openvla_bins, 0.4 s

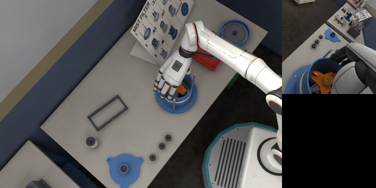R 167 -41 1382, 9 31 94, -63 75 -19, 136, tips 26 -15 175, 31 146 177, 4 144 179, -19 136 175, -39 152 143. Camera 2308, -9 -31 -95

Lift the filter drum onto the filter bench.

128 127 125 128 128 128 232 128 128 128 128 128 128 128 128 128 128 128 128 128 128 128
